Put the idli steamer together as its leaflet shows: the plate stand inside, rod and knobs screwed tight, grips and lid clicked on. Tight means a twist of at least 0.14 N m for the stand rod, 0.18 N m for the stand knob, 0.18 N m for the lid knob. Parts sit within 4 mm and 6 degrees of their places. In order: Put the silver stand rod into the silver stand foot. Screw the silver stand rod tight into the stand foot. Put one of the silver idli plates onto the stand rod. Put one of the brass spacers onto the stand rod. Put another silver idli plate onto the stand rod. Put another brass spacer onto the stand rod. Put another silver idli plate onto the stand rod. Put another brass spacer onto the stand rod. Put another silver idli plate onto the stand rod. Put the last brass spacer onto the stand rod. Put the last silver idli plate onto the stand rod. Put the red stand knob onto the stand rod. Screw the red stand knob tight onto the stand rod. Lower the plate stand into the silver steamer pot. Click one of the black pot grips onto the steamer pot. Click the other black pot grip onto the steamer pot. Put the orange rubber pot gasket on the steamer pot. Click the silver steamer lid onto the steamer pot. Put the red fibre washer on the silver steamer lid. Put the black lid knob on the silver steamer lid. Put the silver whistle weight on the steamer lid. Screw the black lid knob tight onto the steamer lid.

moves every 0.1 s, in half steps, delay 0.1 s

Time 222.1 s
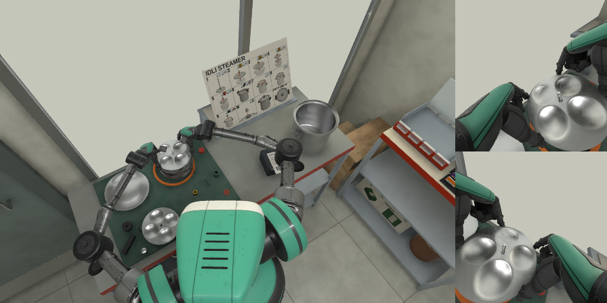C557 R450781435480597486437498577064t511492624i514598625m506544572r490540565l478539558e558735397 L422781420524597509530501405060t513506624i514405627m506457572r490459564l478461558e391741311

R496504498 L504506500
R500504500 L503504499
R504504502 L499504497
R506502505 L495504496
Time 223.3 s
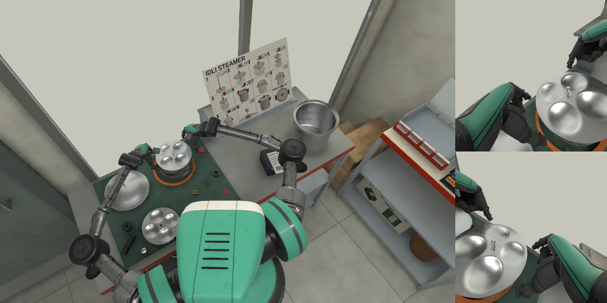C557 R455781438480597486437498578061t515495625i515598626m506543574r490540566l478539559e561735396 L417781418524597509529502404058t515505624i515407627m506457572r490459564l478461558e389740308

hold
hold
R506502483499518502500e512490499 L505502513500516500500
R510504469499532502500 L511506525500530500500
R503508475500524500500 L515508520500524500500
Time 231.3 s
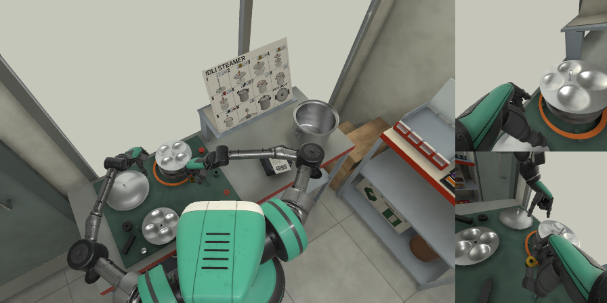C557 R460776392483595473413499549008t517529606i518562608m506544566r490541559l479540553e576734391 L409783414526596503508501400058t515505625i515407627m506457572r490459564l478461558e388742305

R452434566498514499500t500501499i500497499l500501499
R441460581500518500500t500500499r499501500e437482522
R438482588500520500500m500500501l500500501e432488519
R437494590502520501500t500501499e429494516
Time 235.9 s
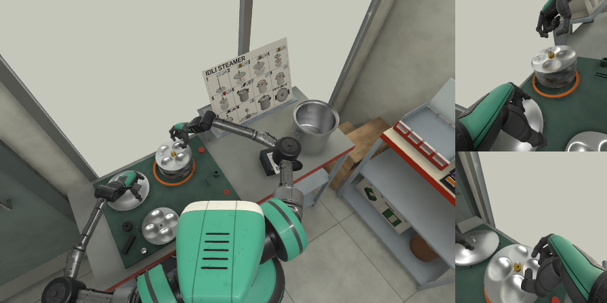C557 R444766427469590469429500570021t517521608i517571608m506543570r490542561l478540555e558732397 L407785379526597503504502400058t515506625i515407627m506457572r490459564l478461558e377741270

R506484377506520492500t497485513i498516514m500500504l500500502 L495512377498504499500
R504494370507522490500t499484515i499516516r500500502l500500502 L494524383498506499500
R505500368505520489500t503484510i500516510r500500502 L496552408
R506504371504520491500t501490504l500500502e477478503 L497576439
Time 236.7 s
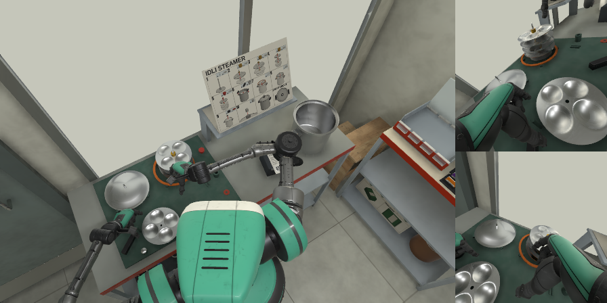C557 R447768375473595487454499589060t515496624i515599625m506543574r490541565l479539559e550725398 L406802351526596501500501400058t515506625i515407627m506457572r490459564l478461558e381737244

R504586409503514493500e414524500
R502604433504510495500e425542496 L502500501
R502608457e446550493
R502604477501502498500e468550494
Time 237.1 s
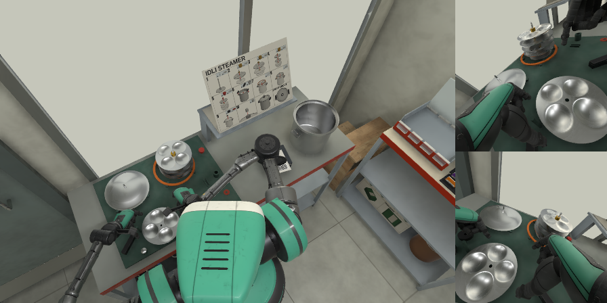C557 R448788360475596492461498592061t514495624i515599625m506543574r490540566l479539560e534732397 L406802351526596502501501400058t515506625i515407627m506457572r490459564l478461558e381737244

R502584490e483544494
R502556496e491528496
R501528498
hold
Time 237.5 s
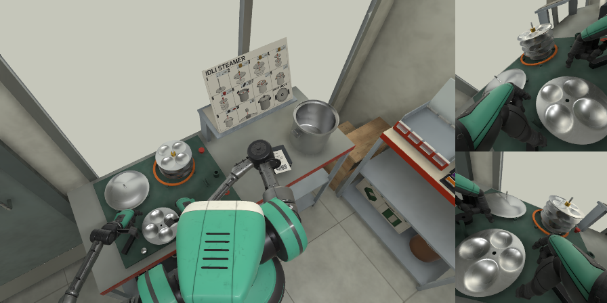C557 R448801359475597492461498592061t514495624i515599625m506543574r490540566l479539560e532739397 L406802351526596501501501400058t515506625i515407627m506457572r490459564l478461558e381738244

hold
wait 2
R499504502 L503504499500498500500
R499510502501500498500 L503510499
R498516499 L504516500
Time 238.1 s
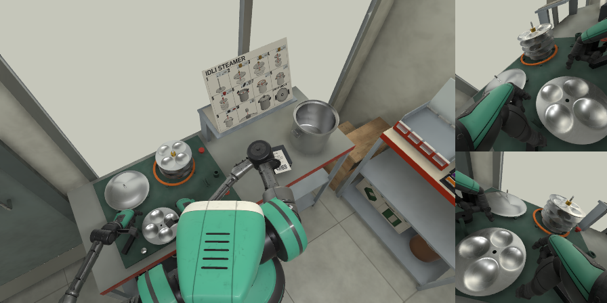C557 R448802359475597492461498592061t514495624i515599625m506543574r490540566l479539560e532739396 L406803351526596502501501400058t515506625i515407627m506457572r490459564l478461558e381738244

R496516498 L504518500
R498516499 L503516499
R498514499 L503514499
R495514498 L506514501
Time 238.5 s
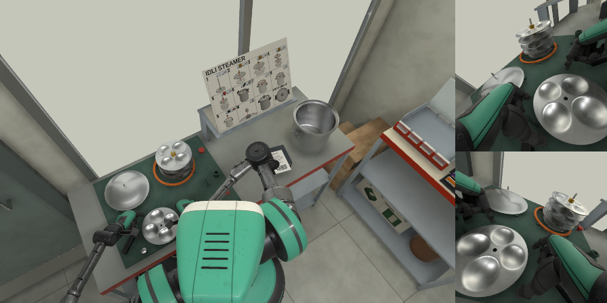C557 R447805359476597492461498592061t514495624i515599625m506543574r490540566l479539560e531741396 L407806351526596502501501400058t515506625i515407627m506457572r490459564l478461558e381739245

R489512495 L511512501
R484508493 L515506500
R482502492 L520502500
R485502493t502501501 L517502501t501499500
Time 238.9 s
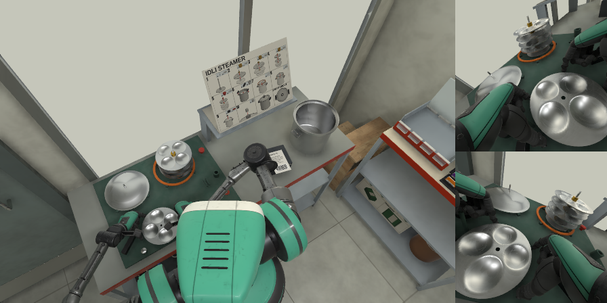C557 R445807358476597492461498592062t513494624i515599625m506543574r490540566l479539560e529743395 L409808351526596502501501400059t514506624i515407627m506457572r490459564l478461558e381740246

L511500501
R495498498t504503501 L507498499
R495494498t505505501 L507494499
R495488498501502503500i500499500e492490498 L507488499
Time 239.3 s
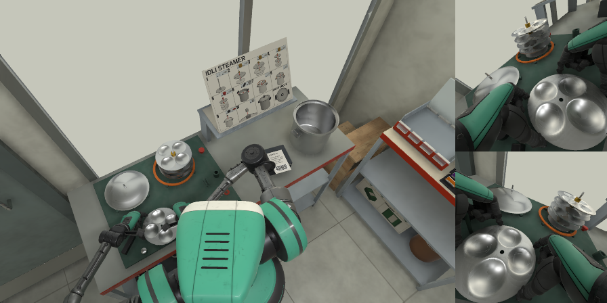C557 R443807357476597491461499592064t512492623i515599625m506543574r490540566l479539560e526743395 L411808351526597502502501400060t513506624i514405627m506457572r490459564l478461558e381740246

R494480499t507506502 L509482500
R496466500t507507502i501499500 L509468500
R497450503t508508502 L508452502
R497428507t509509502 L506430505
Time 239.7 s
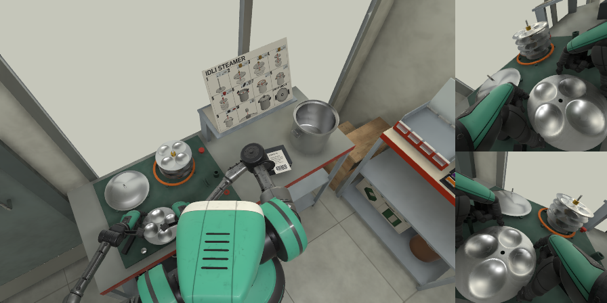C557 R443803356476597492461498592065t511491623i514599625m506543574r490540566l479539560e527740395 L411803351526597502502501400060t512506624i513405627m506457572r490459564l478461558e381738245

R497410512500502500500t510510503i502499501e510456507 L509414513
R501402527500504500500e521448507 L512404527499504497500
R503400541500506500500t511510502e532450508 L513404543499506497500
R506412560499506502500t511511502e545458507 L517414565500508500500e483500576
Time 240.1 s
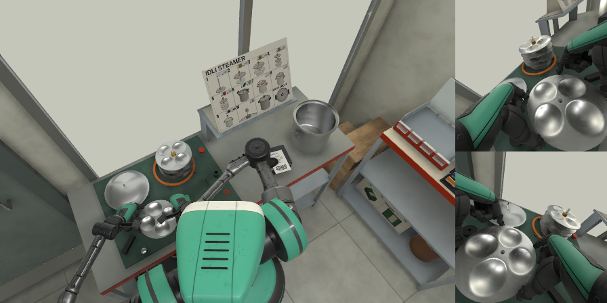C557 R444785360476597492462498593064t512493624i515599625m506543574r490540566l479539560e532730397 L412785355526596502501501400060t511506624i513405626m506457572r490459564l478461558e379737249

R509426577499508502500t505504502i500497501 L519428583500508500500
R511444591500510500500t502502501m500500499r500500499l500500499 L523446599500510500500
R512460598502510501500 L523464607501510498500
R513476602502510501500i501499500 L524476612501510498500
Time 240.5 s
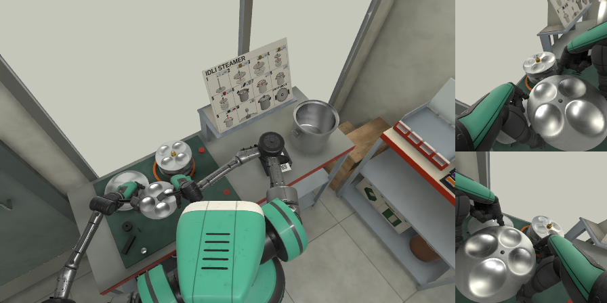C557 R446772374476597493467499594065t511491624i514598626m506543574r490540566l479539559e541726398 L414773370526597500496501400060t511506624i513405626m506457572r490459564l478461558e377737265

R512484604499510502500e545498498 L523486614500510500500
R514490603499510502500e541498497 L523490614502512501500e527496618
R514492603502510501500e532500497 L525492615502512501500
R514492605502510501500e528500497 L525492615502510501500
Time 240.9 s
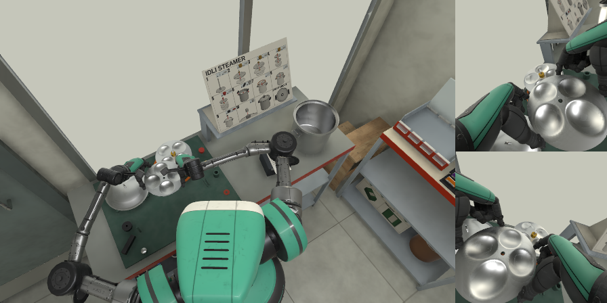C557 R450769399476597495474499597065t509490623i514599625m506543573r490540565l479539559e553726397 L418769397526596498488501401060t512507624i513405626m506457572r490459564l478461558e383738297

R514492603501510503500 L524492612503510499500
R511492595501510503500 L522494605503510499500
R510492584502508501500 L521494593502508501500
R507492561502506501500 L518494567502506501500
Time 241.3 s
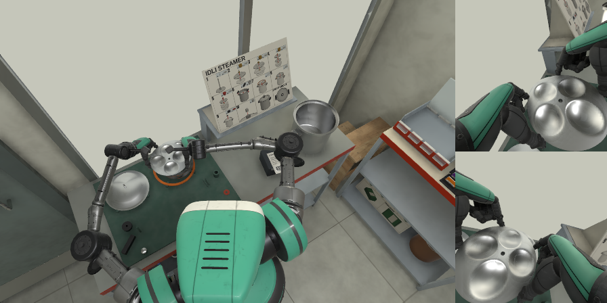C557 R452768417476597496480499598066t509490623i514599625m506543573r490540565l479539559e556727397 L421769418527596496482501402061t512507624i513405626m506457572r490459564l478461558e393737314

R504494539 L514496542
R501494518 L511496520504504500500
R498496505502502501500
R496496500
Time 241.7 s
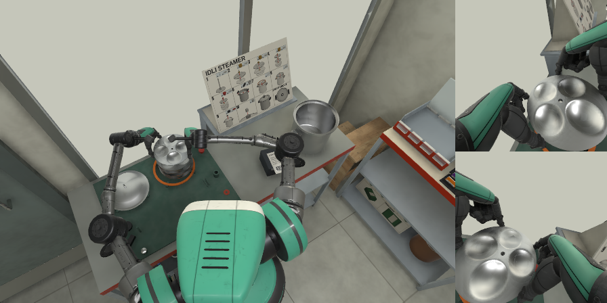C557 R454768427476597497482499598066t509490623i514599625m506543573r490540565l479539559e557727397 L423768428526596496480501402061t512507624i513405626m506457572r490459564l478461558e403735324

hold
hold
R493498506501494503500 L503500497500496500500
R490500508501490503500 L500502496500490500500
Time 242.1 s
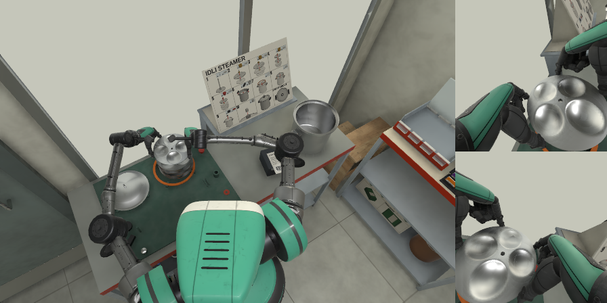C557 R454768427476597497482498598066t509490623i514599625m506543573r490540565l479539559e557727397 L422768428526597497480502402061t512507624i513405626m506457572r490459564l478461558e402735323

R490502507500492500500 L502502496
R495502502 L505502498501498498500
R496502500 L507504499
R496504498 L507506499
